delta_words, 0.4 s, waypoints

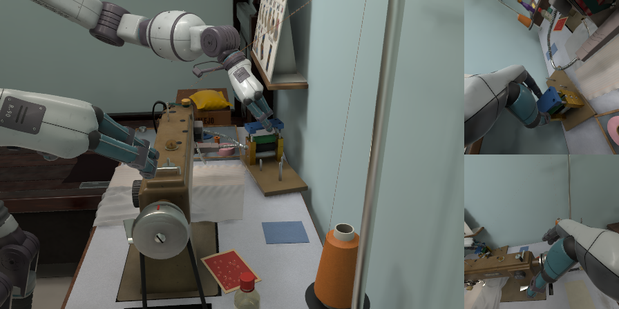R -185 241 537, 14 71 69, 98 0 -20, 119, tips 21 -14 152, 30 130 154, 6 130 155. L 80 415 1125, 46 88 12, -27 1 96, 26, tips 21 -24 153, 23 -86 155, 9 -56 79. Base. Camera 547, -1 41 91, 100 2 0

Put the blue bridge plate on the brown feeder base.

R right 0t500500500i500500500m500500500 L right 1 down 9 cw 1 close 15t501493499i501507499m500500500 B500500500
